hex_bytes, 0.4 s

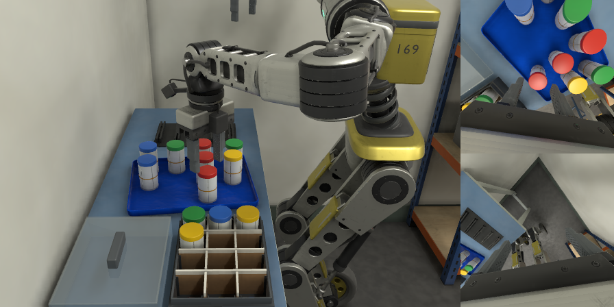R 44 266 1365, 0 100 0, 47 0 88, 110. L -44 435 755, 0 100 -1, 69 1 72, 54. Base. Camera 533, 0 48 87, 100 -1 0

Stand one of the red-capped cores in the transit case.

80080080080080080000081280C936800800800816800800800
